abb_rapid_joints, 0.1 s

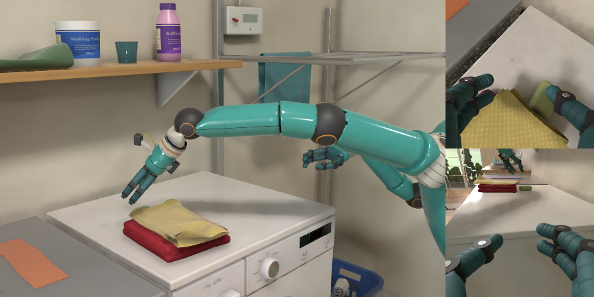R joints 64 15 -21 116 60 -60 68, 472 151 922, 20 96 -17, 98 -19 8, 39, tips 0 -28 145, 12 28 146, -12 28 147. L joints -22 123 21 41 -31 46 -99, 577 757 956, 62 22 -75, 49 -86 16, 61, tips 0 40 146, 12 -38 147, -12 -39 147. Torso joints 332. Camera -363 1394 1317, 69 -69 -23, -71 -71 0
T_ROB_R: MoveAbsJ [64.1,14.5,-20.8,116.2,60.0,-60.2,67.7], vmax, fine, tool0;
T_ROB_R: g_MoveTo 39.1;
T_ROB_R: Set_thumb [0.0,-28.4,145.0];
T_ROB_R: Set_index [11.5,27.6,146.3];
T_ROB_R: Set_middle [-11.5,27.9,146.6];
T_ROB_L: MoveAbsJ [-22.4,122.9,20.6,41.2,-31.2,46.3,-99.1], vmax, fine, tool0;
T_ROB_L: g_MoveTo 61.4;
T_ROB_L: Set_thumb [0.0,39.9,145.9];
T_ROB_L: Set_index [11.5,-38.4,147.1];
T_ROB_L: Set_middle [-11.5,-38.9,146.8];
Set_torso [332.5];

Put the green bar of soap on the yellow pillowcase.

T_ROB_R: MoveAbsJ [64.1,14.5,-20.8,116.2,59.9,-60.2,67.7], vmax, fine, tool0;
T_ROB_R: g_MoveTo 39.0;
T_ROB_R: Set_thumb [0.0,-28.5,145.0];
T_ROB_R: Set_index [11.5,26.8,146.2];
T_ROB_R: Set_middle [-11.5,27.1,146.5];
T_ROB_L: MoveAbsJ [-22.2,125.0,21.0,41.1,-32.5,48.1,-104.1], vmax, fine, tool0;
T_ROB_L: g_MoveTo 65.3;
T_ROB_L: Set_thumb [0.0,41.5,145.9];
T_ROB_L: Set_index [11.5,-40.6,147.1];
T_ROB_L: Set_middle [-11.5,-41.1,146.9];
